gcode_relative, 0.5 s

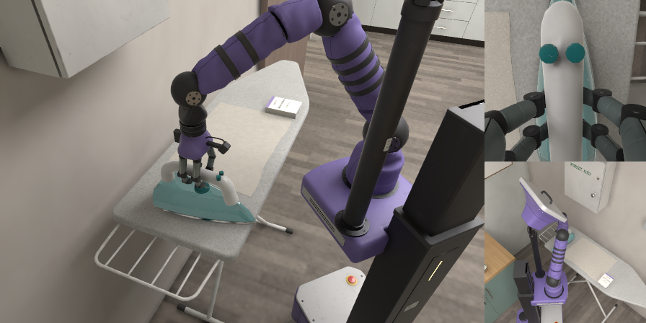R 153 496 993, 0 0 -100, -70 71 0, 14, tips 18 -15 147, 18 15 147, -18 15 147, -18 -15 147. Camera -486 641 1609, 70 -29 -66, -38 -92 0

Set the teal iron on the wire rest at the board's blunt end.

G91 G1 X0.0 Y0.0 Z0.0 A0.0 B0.0 C0.0 S7.6
M100 (thumb) 0.0 -3.1 -0.2
M100 (index) 0.0 -4.1 -0.2
M100 (middle) 0.0 -7.1 0.1
M100 (ring) 0.0 5.8 0.1
